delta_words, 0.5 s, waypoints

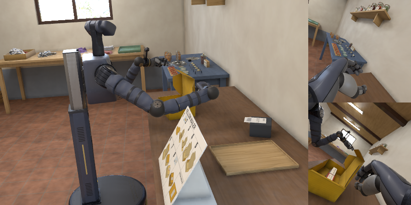R 230 555 1831, -13 71 69, -12 -70 70, 4, tips 15 37 124, 21 56 125, 4 56 125, -12 56 122, -28 59 110. L 65 452 2323, 93 37 -4, -11 16 -98, 36, tips 15 -21 125, 24 -72 125, 6 -72 125, -10 -41 66, -22 -39 60. Base. Camera 1517, -2 31 95, 100 6 0

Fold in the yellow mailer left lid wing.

R right 8 up 2 away 37 tipaway 2 close 1t500500500i500499500m500500500r500501500l500501500 L right 6 down 29 near 80 tipnear 5 ccw 9 tipleft 2 close 1t500500499i500500500m500500500r500500500l500500500 B500500500
